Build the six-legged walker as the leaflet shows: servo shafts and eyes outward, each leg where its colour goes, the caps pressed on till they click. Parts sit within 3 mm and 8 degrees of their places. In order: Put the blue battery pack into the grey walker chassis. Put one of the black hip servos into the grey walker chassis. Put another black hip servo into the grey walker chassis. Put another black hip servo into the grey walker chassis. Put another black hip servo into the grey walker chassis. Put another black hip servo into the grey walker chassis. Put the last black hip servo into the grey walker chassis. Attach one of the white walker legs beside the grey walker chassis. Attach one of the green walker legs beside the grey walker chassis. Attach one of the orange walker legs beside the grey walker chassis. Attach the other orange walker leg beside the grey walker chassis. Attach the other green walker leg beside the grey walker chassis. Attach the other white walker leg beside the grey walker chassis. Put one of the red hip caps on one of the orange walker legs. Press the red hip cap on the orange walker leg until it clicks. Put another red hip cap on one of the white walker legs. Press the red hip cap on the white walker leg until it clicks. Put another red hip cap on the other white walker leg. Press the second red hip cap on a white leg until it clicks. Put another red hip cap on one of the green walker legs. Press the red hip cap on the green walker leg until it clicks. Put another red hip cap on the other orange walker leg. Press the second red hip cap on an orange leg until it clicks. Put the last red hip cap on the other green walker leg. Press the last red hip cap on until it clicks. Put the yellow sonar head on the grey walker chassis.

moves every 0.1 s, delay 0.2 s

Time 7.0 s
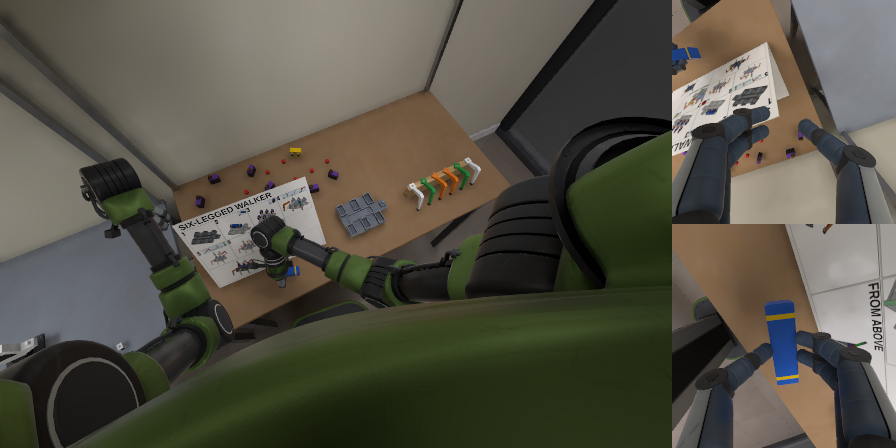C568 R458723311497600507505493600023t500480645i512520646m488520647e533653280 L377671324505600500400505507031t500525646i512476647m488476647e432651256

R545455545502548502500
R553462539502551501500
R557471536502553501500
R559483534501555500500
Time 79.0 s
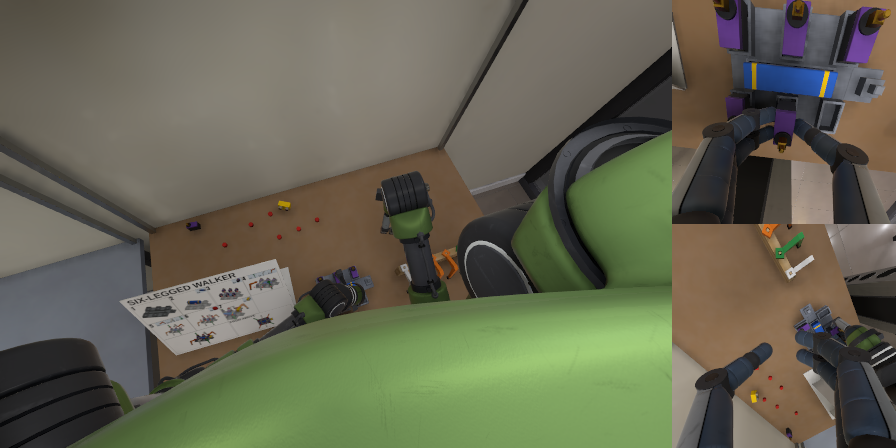C568 R536673328502599487487488402025t500478646i512521647m488521647e558650244 L509733281495600498594506534015t500517645i512485646m488484646e431653223

L500510499
L500508499
L500506500
hold
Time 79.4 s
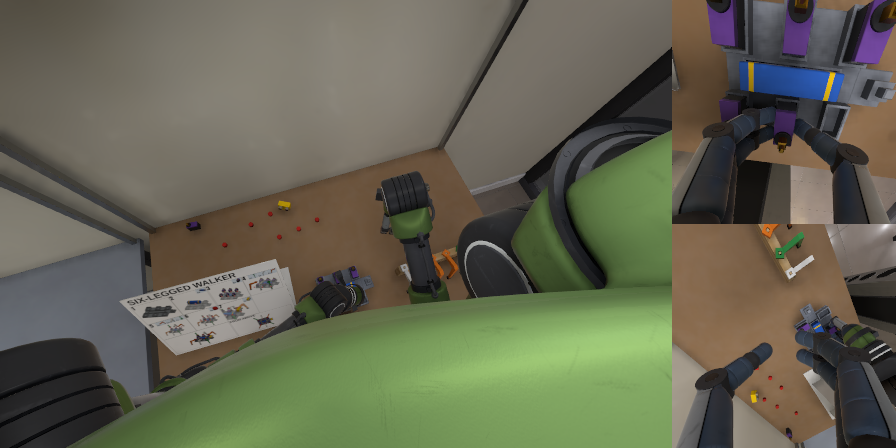C568 R536673328502599487487488402025t500478646i512521647m488521647e558650244 L509736281495600498594506535015t500517645i512485646m488484646e432653224

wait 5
L499501500
hold
hold
hold
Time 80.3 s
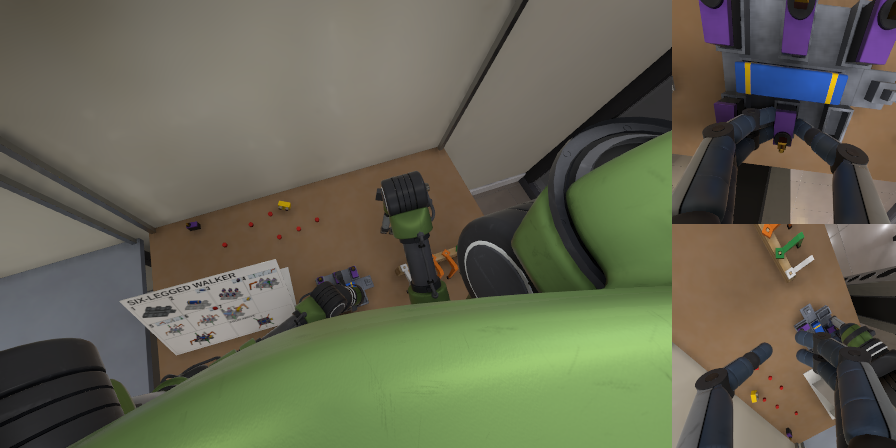C568 R536673328502599487487488402025t500478646i512521647m488521647e558650244 L509738281495600498594506535015t500517645i512485646m488484646e432653224

Lt500495499i500504499m500504499
Lt500499500i500501500m500501500
Lt500501500i500498500m500498500
Lt500503500i500497500m500497500
Lt500504500i500496500m500496500
Lt500505500i500494500m500495500
hold
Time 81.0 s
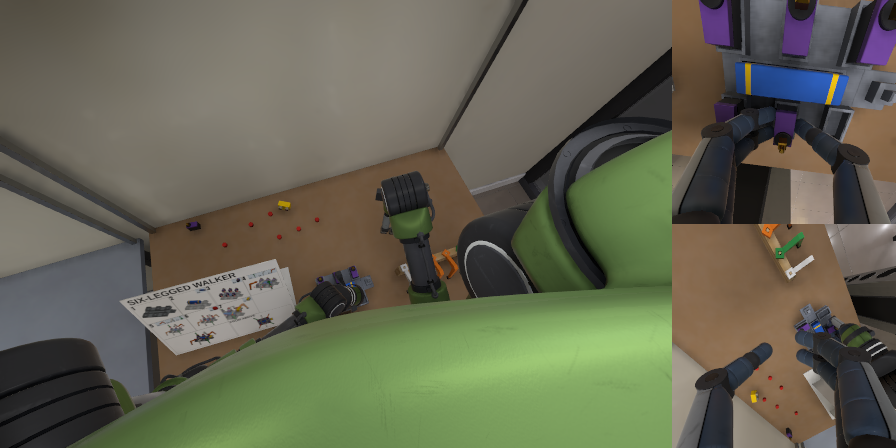C568 R536673328502599487487488402025t500478646i512521647m488521647e558650244 L509738281495600498594506535021t500520645i512482647m488482647e432653224

Lm500497500
hold
hold
hold
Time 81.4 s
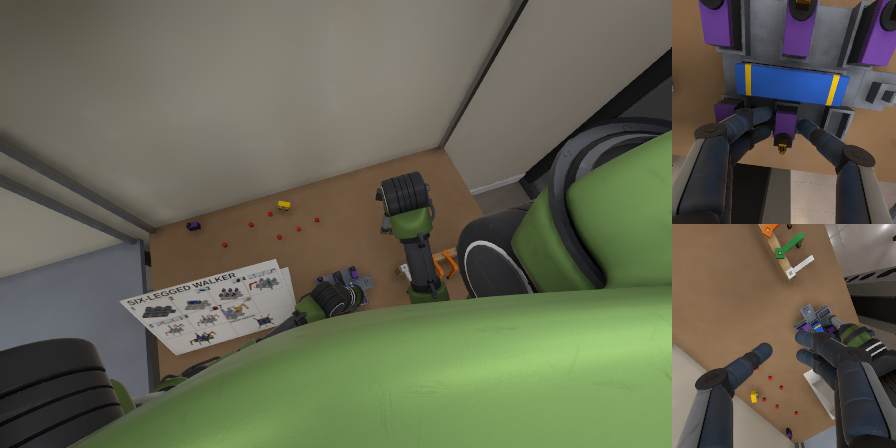C568 R536673328502599487487488402025t500478646i512521647m488521647e558650244 L509738281495600498594506535029t500524645i512477647m488477647e432653224

hold
L500496499
L500492499t500503500i500497500m500497500
L500483499
L500474500500499500500m500497500
L498466504499497501500
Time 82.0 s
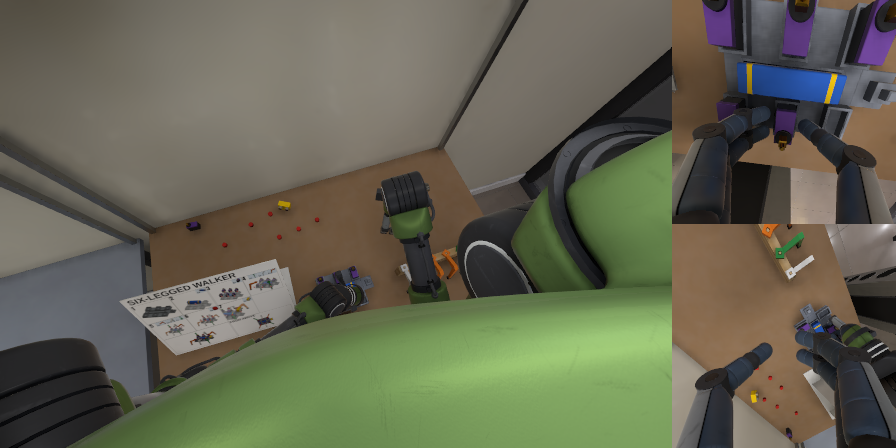C568 R536673328502599487487488402025t500478646i512521647m488521647e558650244 L509734281495600498594506535034t500526646i512475647m488475647e432653224

L493463509497493501500
L482463522496489502500
L470466535496485504500
L459472549496482505500
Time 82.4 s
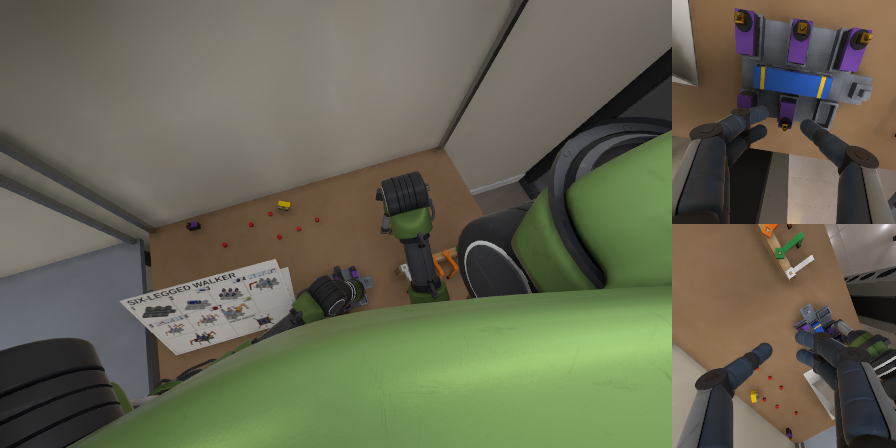C568 R536673328502599487487488402025t500478646i512521647m488521647e558650244 L505722286494600494590508543035t500527646i512474647m488474647e431653222

L452479558497481506500
L446487562497480506500
L442492562498481507500
L438495559499481506500
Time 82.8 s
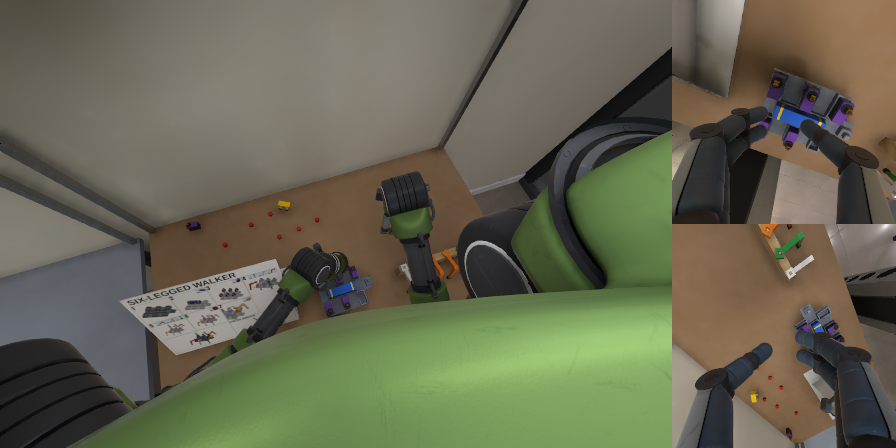C568 R536673328502599487487488402025t500478646i512521647m488521647e558650244 L491715302491599489579514559035t500527646i512474647m488474647e438654224

L435496556500482505500
L430498549501482503500
L425499541503482502500
L421500533506482501500
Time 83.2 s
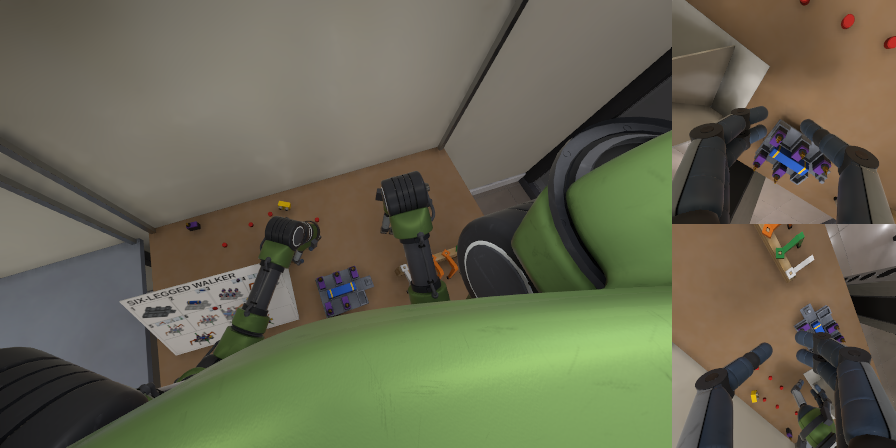C568 R536673328502599487487488402025t500478646i512521647m488521647e558650244 L465713323489598485561519577035t500527646i512474647m488474647e444655232

L419500527508482500500
L417500522509482500500
L417501519509482500500
L416501517510482500500
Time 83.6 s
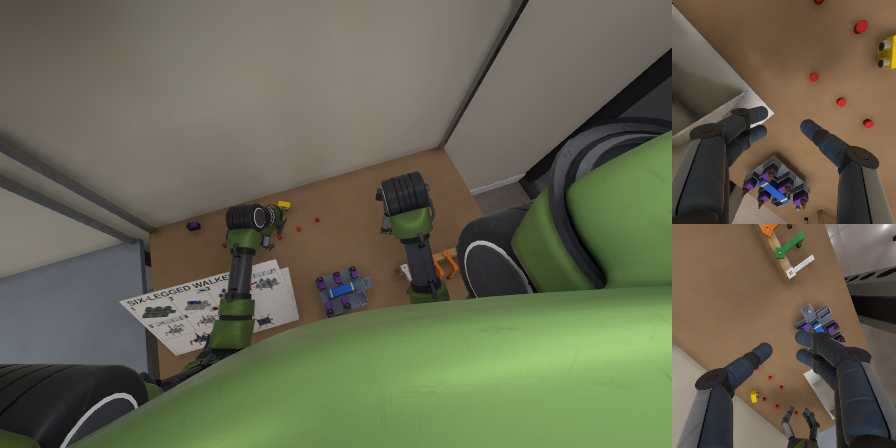C568 R536673328502599487487488402025t500478646i512521647m488521647e558650244 L441713332493599490546512588035t500527646i512474647m488474647e444655236

L416501517510482500500
L415502516511481500500
L415503516511481500500
L416504515511481500500
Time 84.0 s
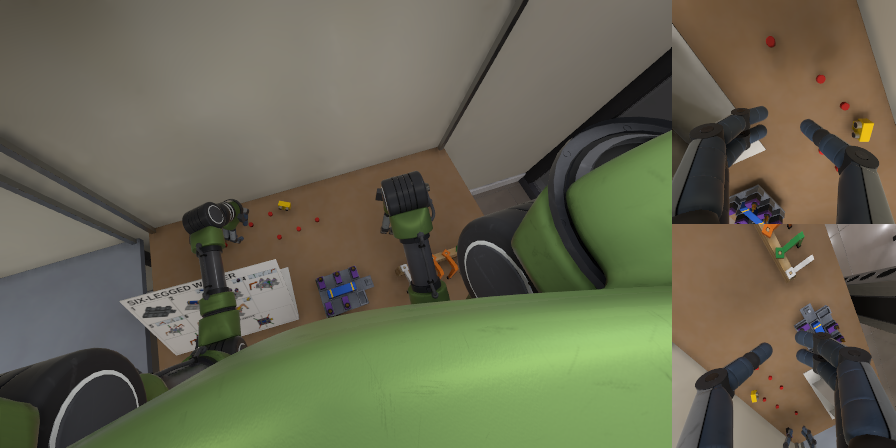C568 R536673328502599487487488402025t500478646i512521647m488521647e558650244 L409714338496600501522500597035t500527646i512474647m488474647e442654240

L416505515511481500500
L416509514511481500500
L419514514511480499500
L431522513510481499500
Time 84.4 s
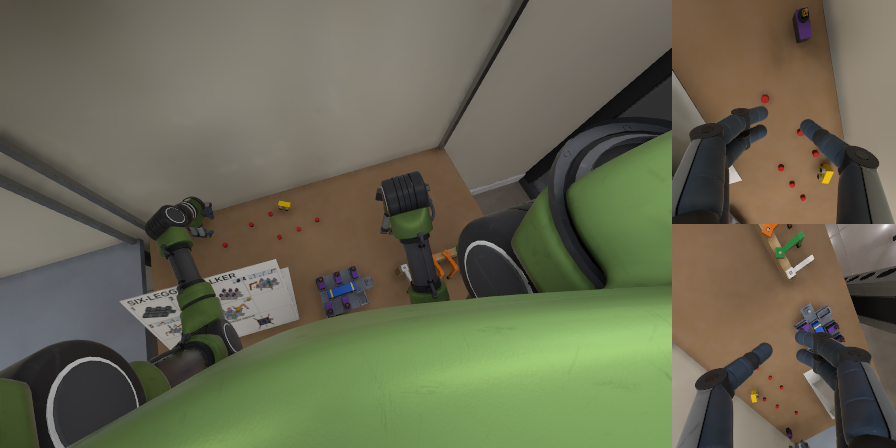C568 R536673328502599487487488402025t500478646i512521647m488521647e558650244 L384716343496599511503489599035t500527646i512474647m488474647e435653249

L445529512508482499500
L464532508505485499500
L479530505502488499500
L491525502
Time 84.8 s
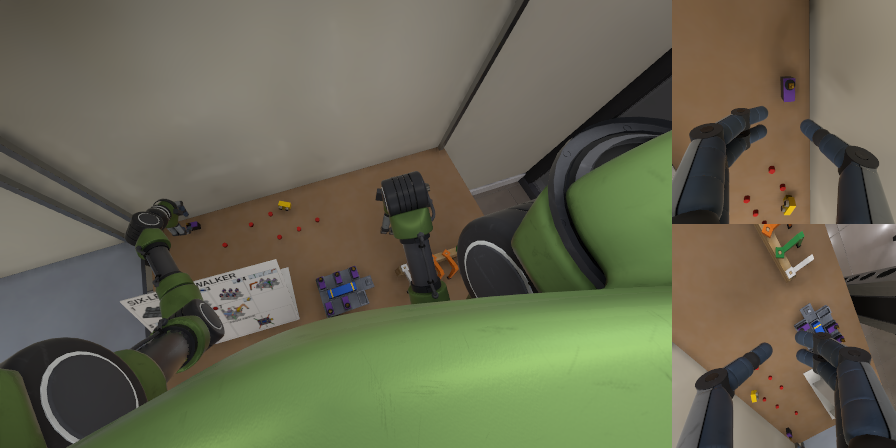C568 R536673328502599487487488402025t500478646i512521647m488521647e559650243 L362726348495598520480479596035t500527646i512474647m488474647e424649257

L497520500
L499514499
L501510499
hold
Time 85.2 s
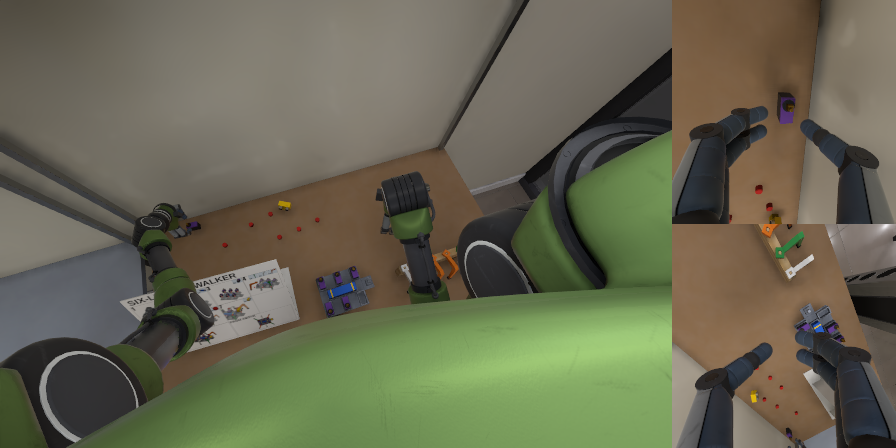C568 R536673328502599487487488402025t500478646i512521647m488521647e559650243 L360733348494598520476479595035t500527646i512474647m488474647e421647261

L501502500
L500500500
hold
hold
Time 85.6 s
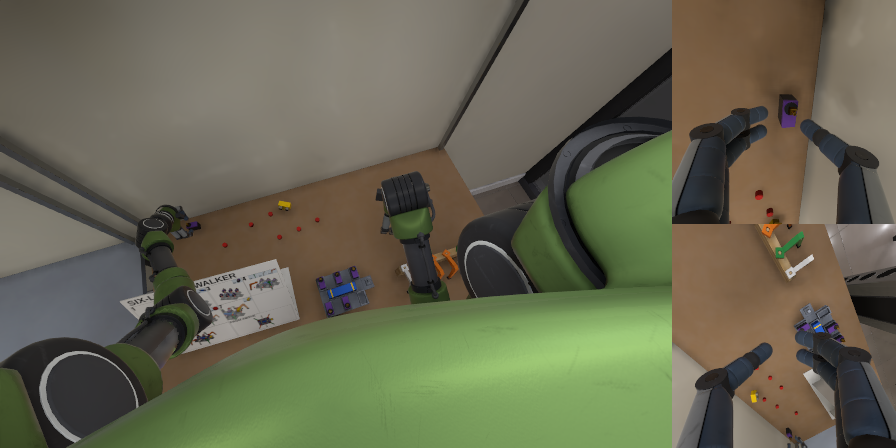C568 R536673328502599487487488402025t500478646i512521647m488521647e559650243 L360734348494598520476479595035t500527646i512474647m488474647e420647262

hold
hold
L501499499
L502499499
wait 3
L501501503500500499500
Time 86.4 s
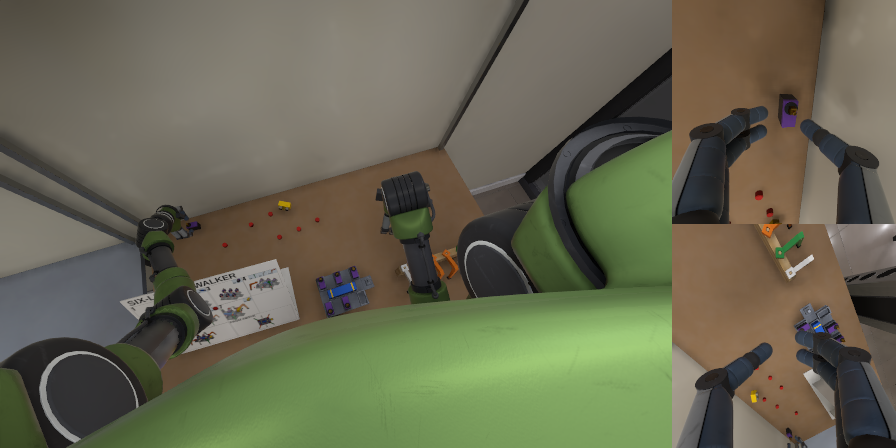C568 R536673328502599487487488402025t500478646i512521647m488521647e559650243 L361734348494598520476479595035t500527646i512474647m488474647e420647261

L500504507500501499500
L500511507
L501517504
L501520501
L501519499t500496500i500505500m500505500
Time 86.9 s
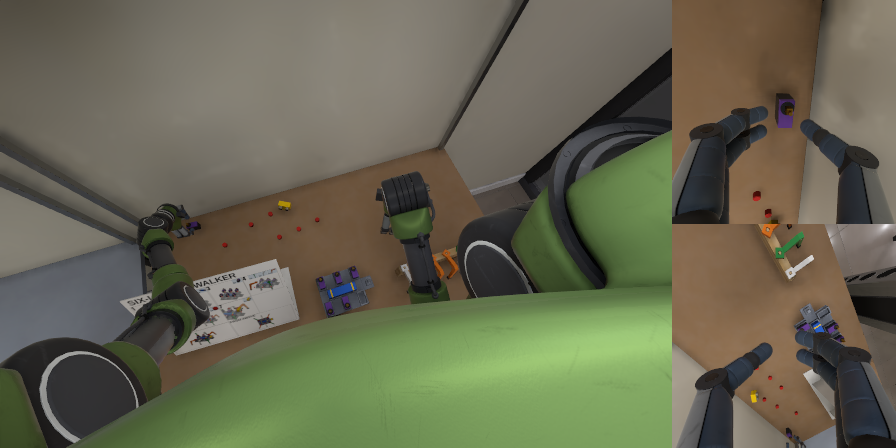C568 R536673328502599487487488402025t500478646i512521647m488521647e559650243 L360738350495598520477480595035t500527646i512474647m488474647e417645265

L501514499t500495500
L501508499t500495500i500505500m500505500
L501503499t500495500i500505500m500505500
Lt500495500i500505500m500505500
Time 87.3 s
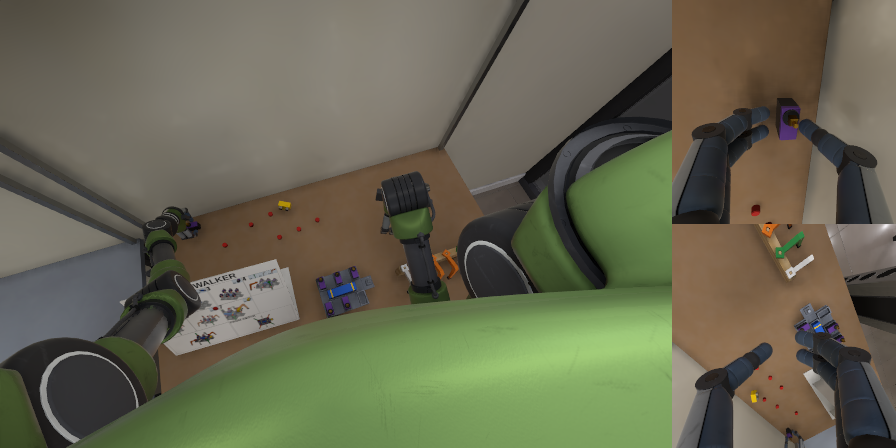C568 R536673328502599487487488402025t500478646i512521647m488521647e559650243 L361743350495598520477479595028t500523646i512478647m488478647e414642269

Lt500495500i500505500m500505500
Lt500495500i500505500m500505500
Lt500499500i500501500m500502500
Lt500496498i500503498m500503498
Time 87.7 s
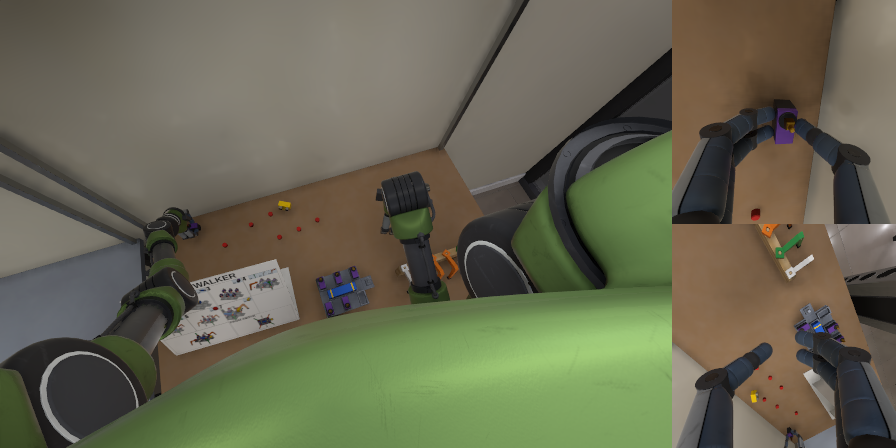C568 R536673328502599487487488402025t500478646i512521647m488521647e559650243 L361744350495598520477480595018t500518646i512483647m488483647e413641270

L501496499t500492496i500506497m500506497
L501492499t500488496i500509497m500508497
L501485499t500490496
L501479499500501500500t500491497m500509497
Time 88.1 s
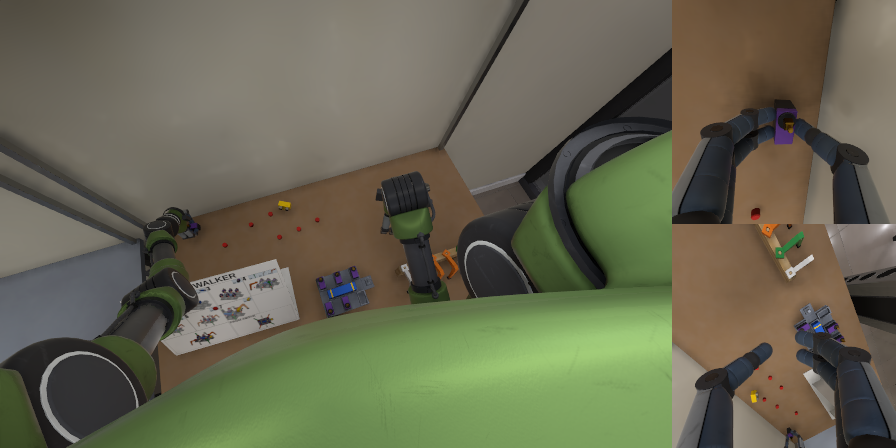C568 R536673328502599487487488402025t500478646i512521647m488521647e559650243 L361743350495598520477480595016t500516645i512483646m488483646e414642269

L503476495499508499500i500509497
L506475491497518499500
L514475485495530500500
L522474480494540501500
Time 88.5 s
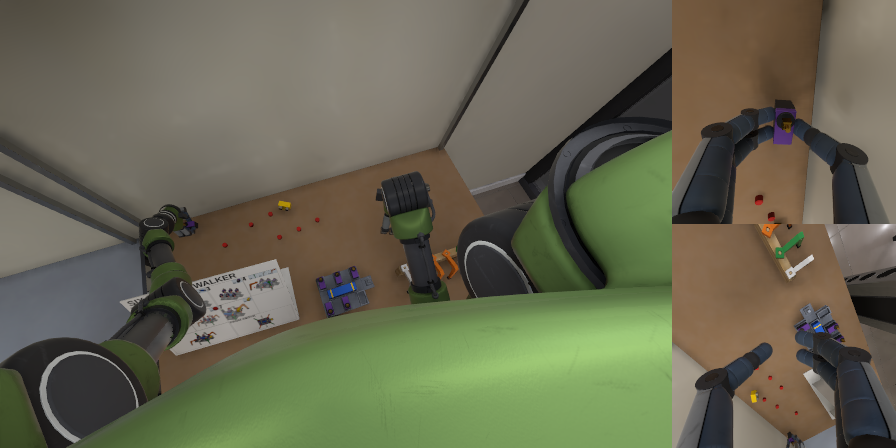C568 R536673328502599487487488402025t500478646i512521647m488521647e559650243 L362735349498598518489481598015t500516645i512483647m488483646e417645264

L531474475493547502500
L536474473493552504500
L540476471493555504500
L541477471493555504500
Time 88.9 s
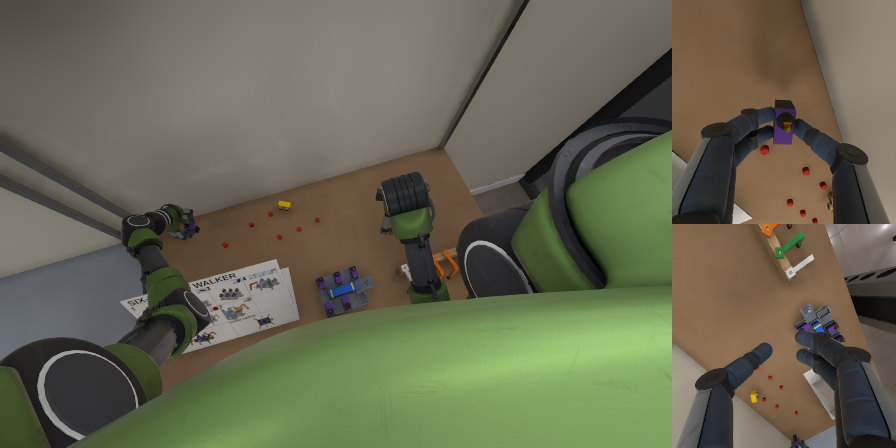C568 R536673328502599487487488402025t500478646i512521647m488521647e559650243 L371727342502599511535489593015t500516645i512483647m488483646e421648259

L538479473494551503500
L534482476495545503500
L527485481496536502500
L520489486497528501500
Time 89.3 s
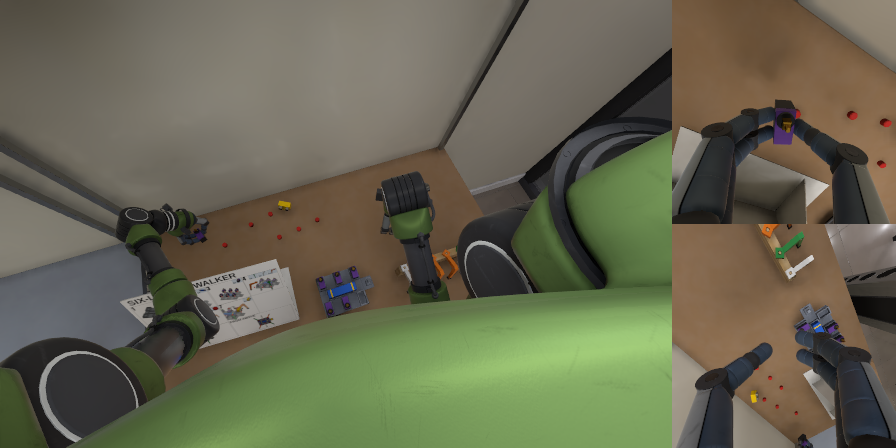C568 R536673328502599487487488402025t500478646i512521647m488521647e559650243 L385719332500600503586499551015t500516645i512483647m488483646e425650257

L513493491498517500500
hold
hold
hold
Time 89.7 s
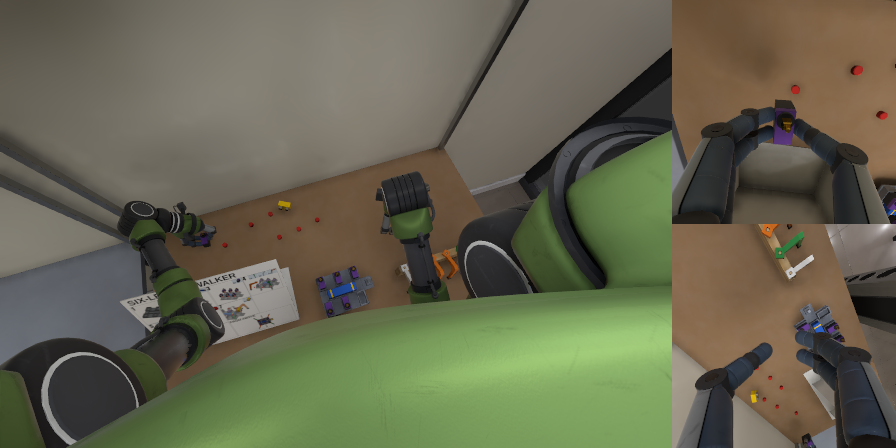C568 R536673328502599487487488402025t500478646i512521647m488521647e559650244 L389717329500600500594500534015t500516645i512483647m488483646e427650256

hold
B499498498
B495493493
B489485486
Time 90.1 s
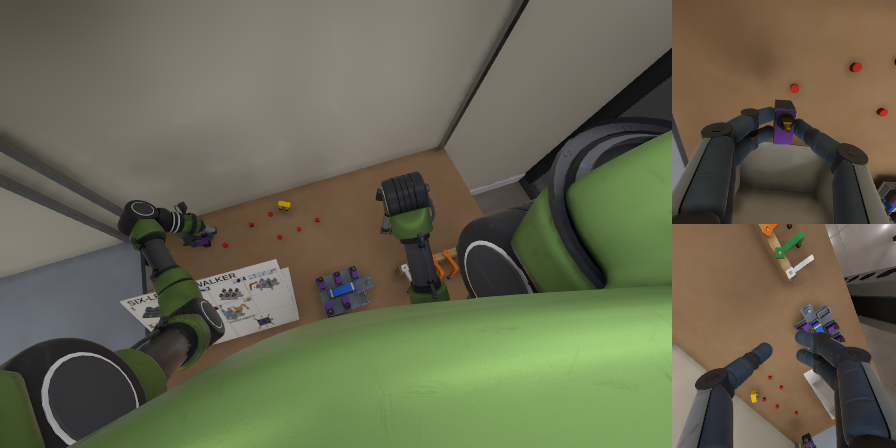C568 R536673328502599487487488402025t500478646i512521647m488521647e559650243 L389717329500600500594500533015t500516645i512483647m488483646e427650256

L503498498500500500500 B482477479
B476469472
B471462466
L504497499 B467456461
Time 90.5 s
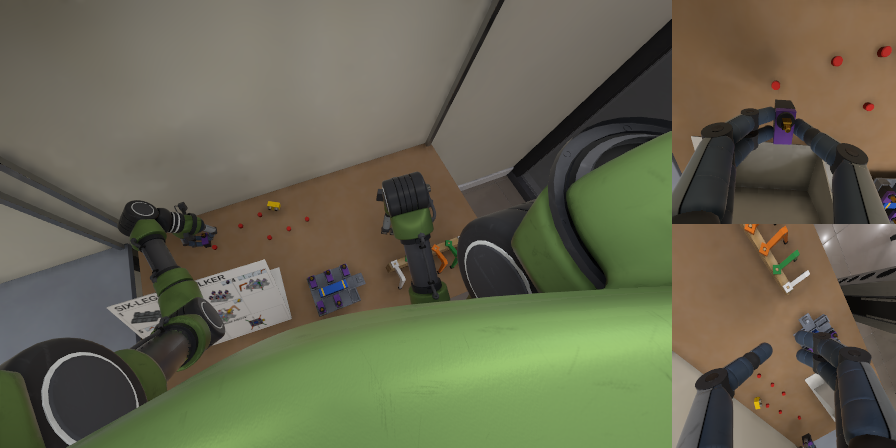C568 R537672327503599487487488402025t500478646i512521647m488521647e561650242 L391718328501600500594499533015t500516645i512483647m488483646e429650255

B463452456
L500499500 B459449452
B457447450
Lt500493498i500510496 B456446449
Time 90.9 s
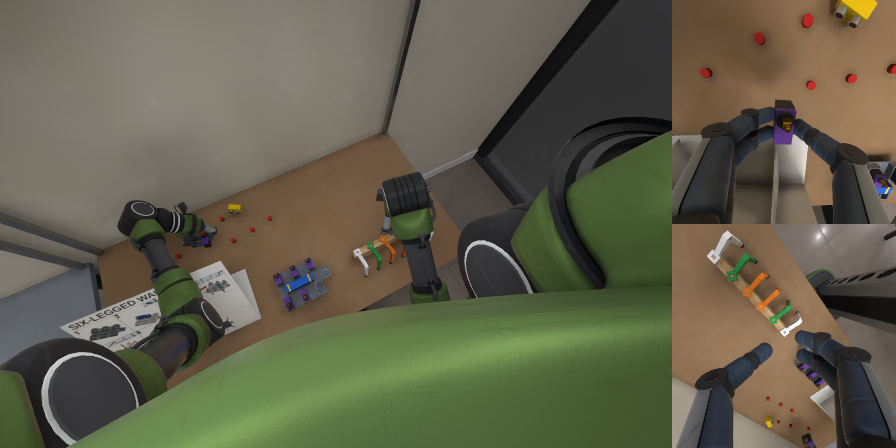C568 R536673328502599487487488402025t500478646i512521647m488521647e559650242 L389717328501600500594500533015t500516645i512483647m488483646e427650256

B456446448
B457446449
B459448452
B462451455
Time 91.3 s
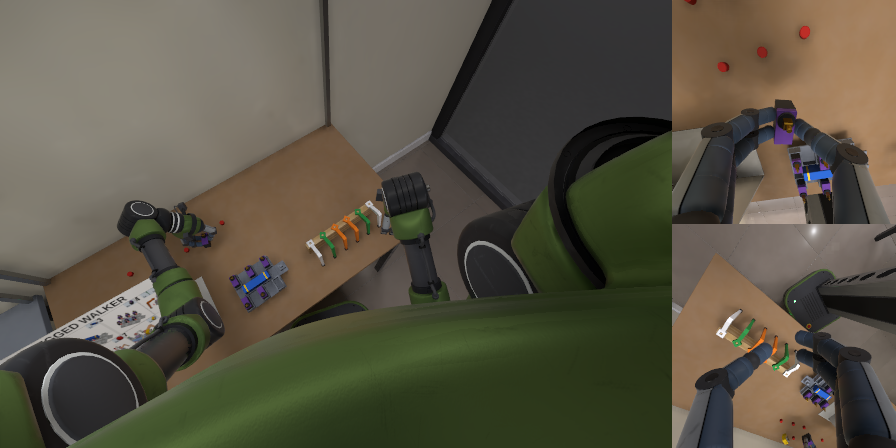C568 R536673328502599487487488402025t500478646i512521647m488521647e558650243 L389717328500600500594500533016t500517645i512484646m488484646e426650256

B465456459
B470462464
B475468470
B481475476
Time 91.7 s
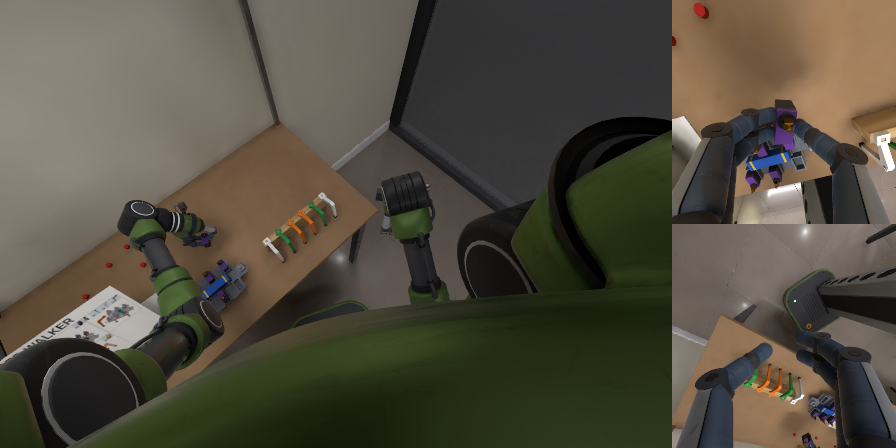C568 R535673328502599487487488402025t500478646i512521647m488521647e555650245 L388717329500600500594500533016t500517645i512484646m488484646e422650256

B486482483
B493490491
hold
hold
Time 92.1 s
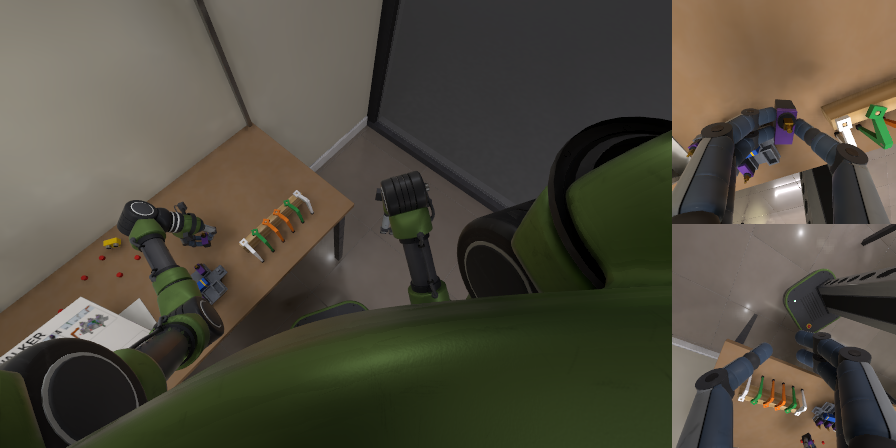C568 R535673328502599487487488402025t500478646i512521647m488521647e557650244 L388717329500600500594500533016t500517645i512484646m488484646e424650257

hold
hold
hold
hold
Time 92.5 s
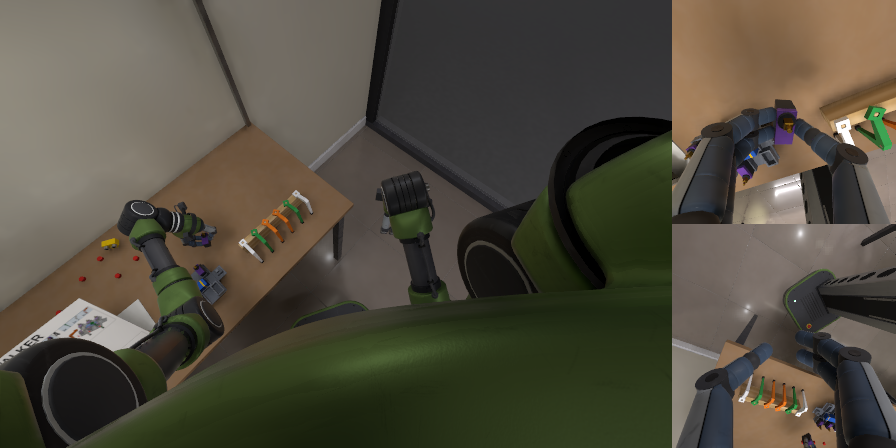C568 R536673328503599487487488402025t500478646i512521647m488521647e560650243 L389718329501600500594499533016t500517645i512484646m488484646e427650256

hold
hold
hold
hold
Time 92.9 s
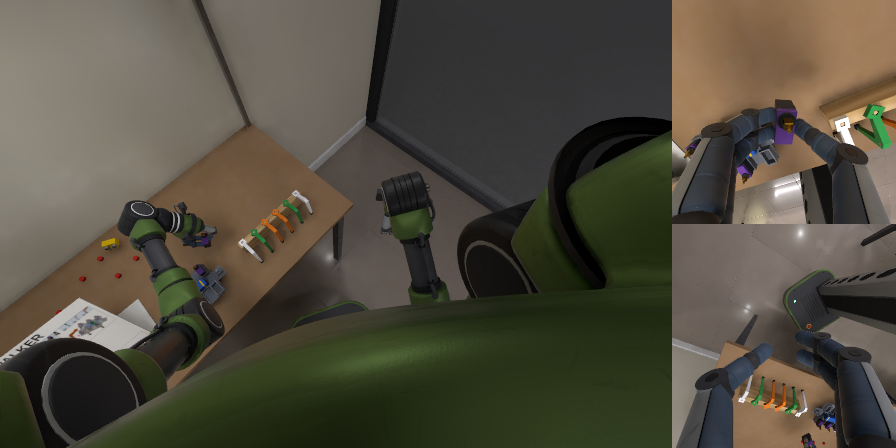C568 R536673328502599487487488402025t500478646i512521647m488521647e558650244 L389717329500600500594500533016t500517645i512484646m488484646e426650257

hold
hold
L502500495501508503500
L503502490502518507500
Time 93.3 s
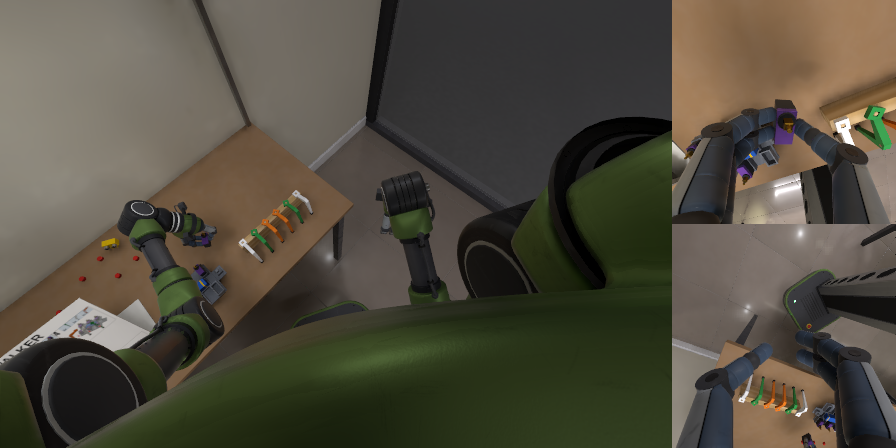C568 R536673328502599487487488402025t500478646i512521647m488521647e559650243 L389717329500600500594500533016t500517645i512484646m488484646e426650256

L504504485502529511500
L504506481503537514500
L505507478503544516500
L506507476503548516500
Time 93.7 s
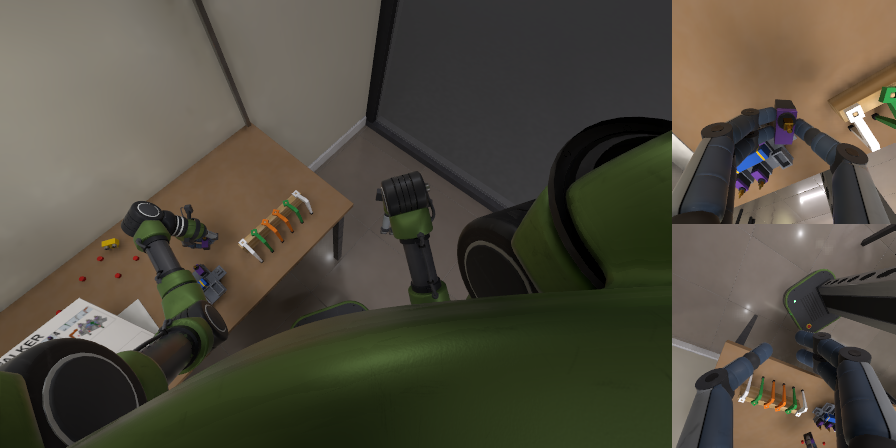C568 R536673328502599487487488402025t500478646i512521647m488521647e559650243 L390719324488599505599512499016t500517645i512484646m488484646e430651253

L506506475502550516500
L505506474501551515500
L505504474498552514500
L505503474496553512500
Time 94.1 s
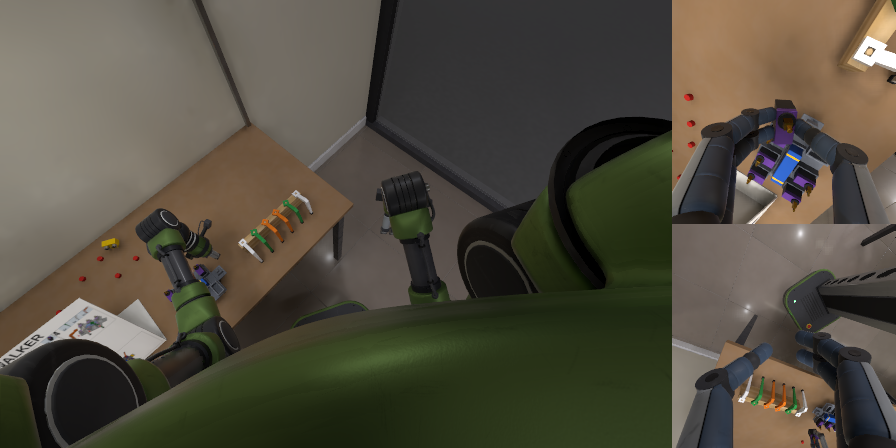C568 R536673328502599487487488402025t500478646i512521647m488521647e559650244 L391721316476595519577530445016t500517645i512484646m488484646e437654245

L504501474492553509500
L503500474489552507500
L503499474485551504500
L504499473481550503500
